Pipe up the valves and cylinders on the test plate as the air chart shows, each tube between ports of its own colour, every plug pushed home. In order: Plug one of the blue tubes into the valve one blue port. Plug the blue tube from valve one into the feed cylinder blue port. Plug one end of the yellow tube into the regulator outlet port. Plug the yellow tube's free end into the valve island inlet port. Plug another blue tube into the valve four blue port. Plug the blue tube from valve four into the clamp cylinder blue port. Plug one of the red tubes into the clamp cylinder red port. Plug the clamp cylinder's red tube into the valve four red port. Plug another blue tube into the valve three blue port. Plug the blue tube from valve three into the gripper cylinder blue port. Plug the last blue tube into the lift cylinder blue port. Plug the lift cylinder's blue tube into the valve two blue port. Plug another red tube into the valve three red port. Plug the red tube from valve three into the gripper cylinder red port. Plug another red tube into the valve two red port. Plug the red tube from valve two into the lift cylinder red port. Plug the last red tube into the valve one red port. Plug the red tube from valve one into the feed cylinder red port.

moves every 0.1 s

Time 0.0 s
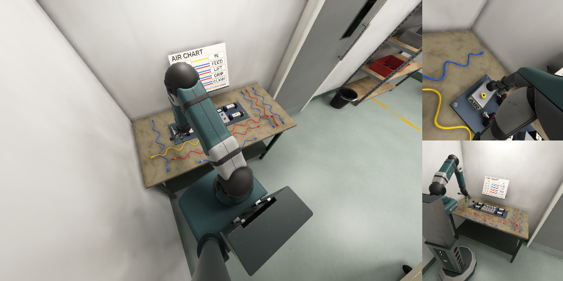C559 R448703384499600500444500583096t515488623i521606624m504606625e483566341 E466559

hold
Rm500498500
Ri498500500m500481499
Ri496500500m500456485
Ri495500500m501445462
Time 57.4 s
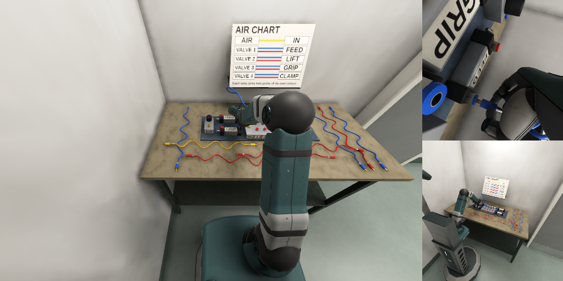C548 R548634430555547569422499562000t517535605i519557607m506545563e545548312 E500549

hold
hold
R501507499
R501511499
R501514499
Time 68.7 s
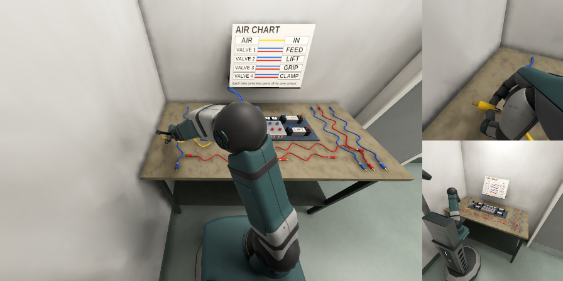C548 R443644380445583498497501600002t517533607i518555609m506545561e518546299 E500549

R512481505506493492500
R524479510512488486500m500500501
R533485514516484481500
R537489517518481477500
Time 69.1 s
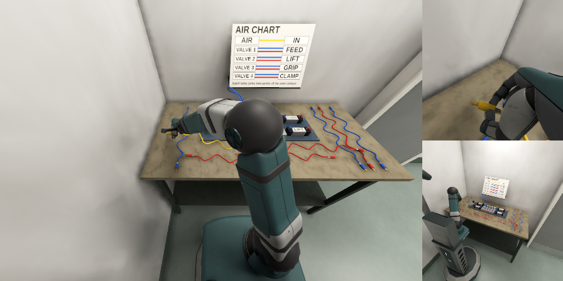C548 R453637385464593505477486596002t517533607i518555609m506545562e523543296 E500549

R539492517518481476500t502513492i503485490
R539492517519481476500t503515490i504483488
R539492516519481475500t502517489i504481486
R539490516519481475500t502513492i503484490
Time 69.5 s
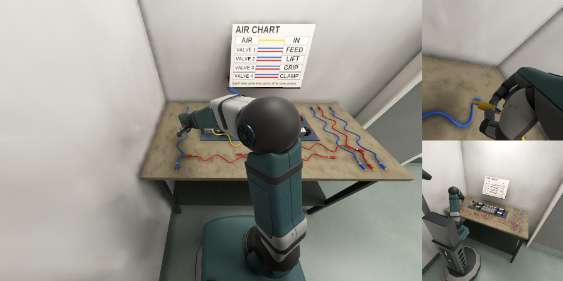C548 R470634392493596525445475580002t518533607i519555609m506545562e528541295 E500549

R539490515518482475500t501510494i502487492
R538490514518483474500
R538489514518483474500i502487492
R538490513518484474500
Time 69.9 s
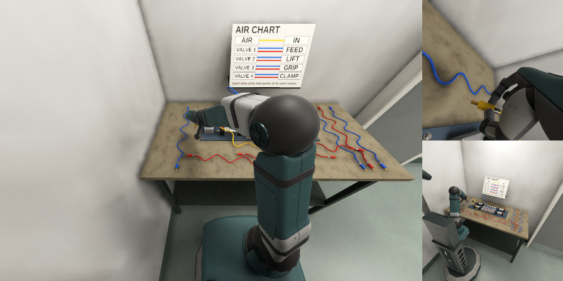C548 R486629399517585550420482557002t518533607i520555609m506545562e533539292 E500549

R537491514518485474500
R535496515516488476500
R530501516514491480500
R523506516509495487500
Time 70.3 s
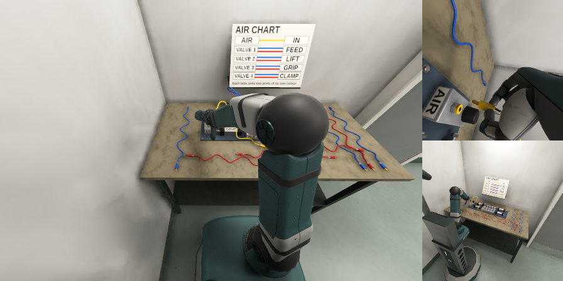C548 R498627404529566569409496542002t518533607i519555609m506545562e535538292 E500549

R515509514504499493500
R508507509502500497500
hold
hold
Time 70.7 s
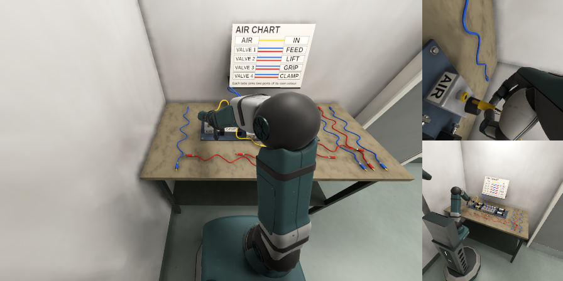C548 R502630408532561572409500541002t518533607i519555609m506545562e535540296 E500549

hold
R499505501
R498509502
R498511501
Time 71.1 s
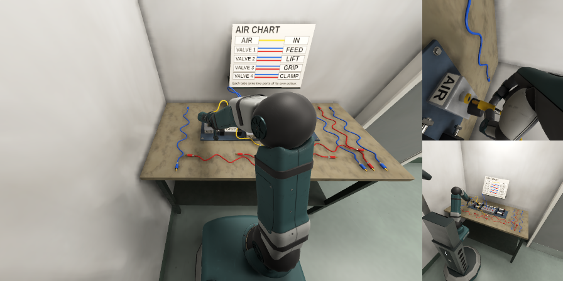C548 R501632409532561572409500541002t518533607i519555609m506545562e535540297 E500549

R499509500
R499507498
R499505498500500500500
R499503498
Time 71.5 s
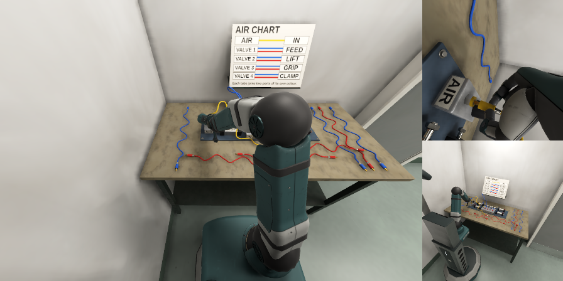C548 R501634408532561572409500541002t518533607i518555609m506545562e534541298 E500549

Rt501512493i503485490
R500502499t502515491i504483488
Rt502517490i504481486
R500503499t503520487i505478483
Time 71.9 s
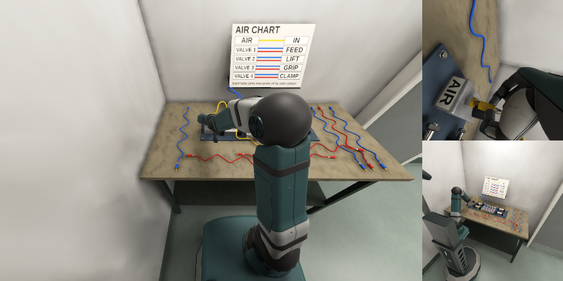C548 R501634408532561572409500541002t518533607i519555609m506545562e534541298 E500549

R500507499t503522485i506477481
R501511499
R501513499t503522486
R501515498
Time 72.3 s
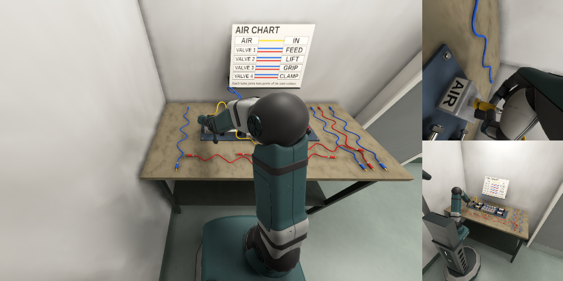C548 R501636408532561573409499541001t516534607i518555609m506545562e533542300 E500549

R501514498
R501510500499500499500
hold
hold
R501503500
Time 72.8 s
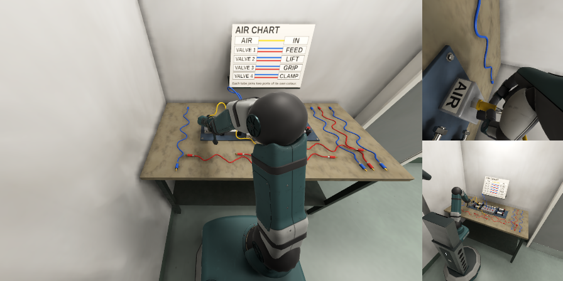C548 R501637408532561573409499540001t516534607i518555609m506545562e533542300 E500549

R500498500
R500497500
hold
hold
Rt501512493i503487492
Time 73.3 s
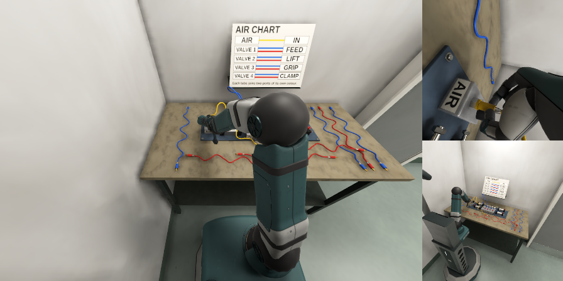C548 R501637408532561572408500540002t517534607i518555609m506545562e534542299 E500549

R500498500500500500500t499500500i500499500
Rt500498500i500502500
Rt500495501i500504500
Rt499491500i499511498m500499503
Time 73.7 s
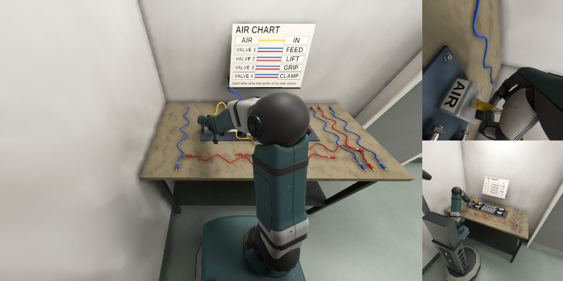C548 R501636408532561572408500540004t518532608i518557610m506545562e534541299 E500549

Rt499492500m500498507
Rt500498499i499506499m500498507
Rt501503499i500500499m500499507
Rm500500505
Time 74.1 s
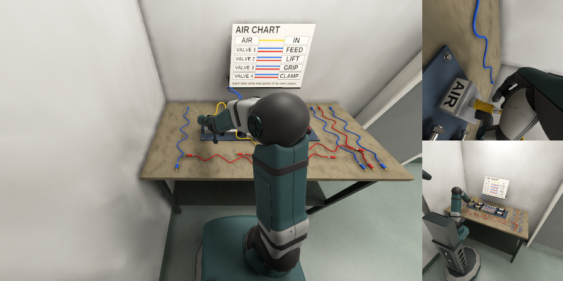C548 R501636408532561572408500540014t517526607i517566608m506543570e534541299 E500549

R500501500t500503499m500500504
hold
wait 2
Rm500501501
R500500498t500497500i500503500
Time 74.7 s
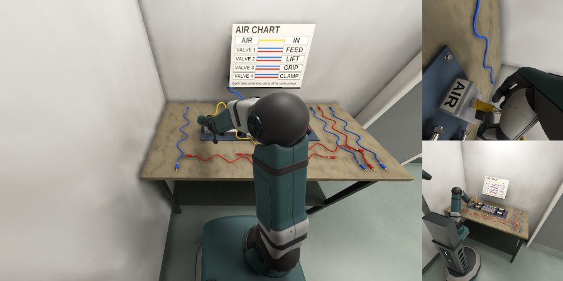C548 R501636408532561572408500540010t517529606i518565608m506543574e534542299 E500549

R497498491500499500500
R493494483500497500500t500497500
R489487476500496500500
R489482474500496500500
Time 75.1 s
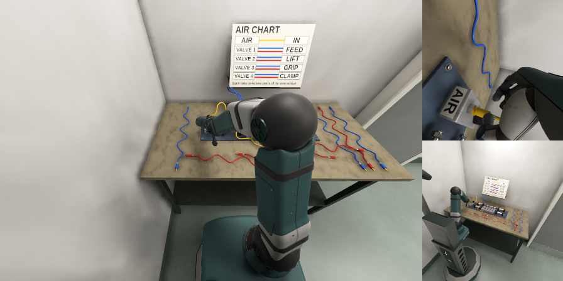C548 R498634402530561573407500537015t517526606i518568608m506544574e534539294 E500549

R493481473499498502500
R501484475497502505500
R519493481495510511500
R536503487492517517500
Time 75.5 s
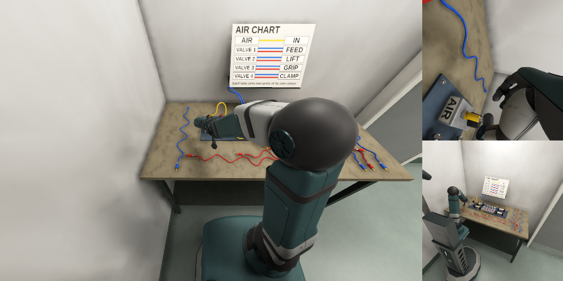C548 R497628393527564572408496538015t517526606i517568608m506544574e538535283 E500549

R547510491491523520500
R552512493491525521500
R554513493491526521500
R554513493491526521500
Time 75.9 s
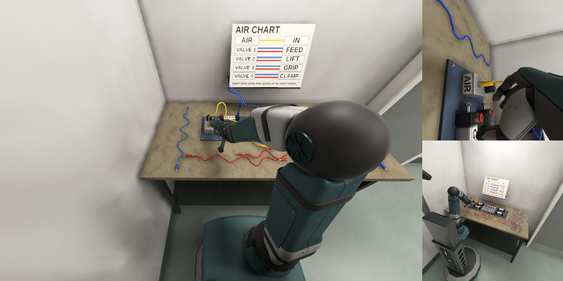C548 R518633387526582552432477570016t517525606i518568608m506544574e543534280 E500549

R554512493492527521500
R555512492492527520500
R555511492492528520500
R554511491493528520500
